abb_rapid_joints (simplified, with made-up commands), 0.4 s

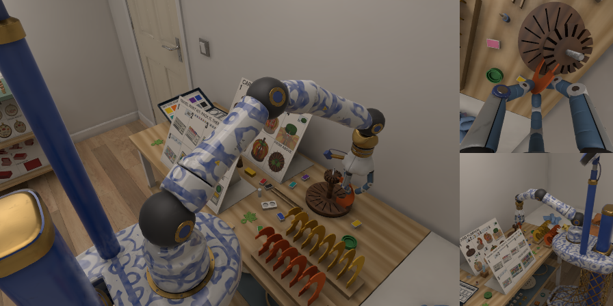R joints -12 59 -33 69 33 62 -25, 640 -56 116, -1 2 -100, 100 1 -1, 18, tips 0 -12 147, 17 10 146, -17 10 146. Torso joints 591. Base. Camera -58 -426 821, 44 67 -60, 80 -59 -6
MoveAbsJ [-11.5,59.2,-33.0,68.7,33.3,62.0,-25.2], v10, fine, tool0;
g_MoveTo 17.9;
Set_thumb [0.0,-12.0,146.7];
Set_index [17.1,10.0,146.2];
Set_middle [-16.5,9.7,146.4];
Set_torso [591.2];
Set_base [0.0,0.0,0.0];

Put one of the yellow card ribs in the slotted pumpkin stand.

MoveAbsJ [-11.6,56.0,-33.8,67.6,31.6,66.0,-24.2], v100, fine, tool0;
g_MoveTo 19.5;
Set_thumb [0.0,-18.0,146.7];
Set_index [15.1,9.0,146.1];
Set_middle [-15.5,8.7,146.3];
Set_base [0.0,0.1,0.0];
